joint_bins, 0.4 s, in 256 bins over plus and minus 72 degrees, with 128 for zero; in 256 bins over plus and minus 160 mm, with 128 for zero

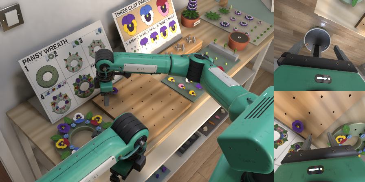R joints 70 42 -67 83 -106 96 -5, 674 -293 83, 1 1 -100, -68 73 0, 57. L joints 93 21 -78 128 -80 99 -72, 359 22 232, -1 0 -100, 0 -100 0, 110. Torso joints 580. Base. Camera 144 382 1019, 34 -60 -72, -85 -53 4

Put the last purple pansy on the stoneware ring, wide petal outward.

125 132 133 116 126 126 168 132 128 128 128 128 128 128 128 255 128 128 128 128
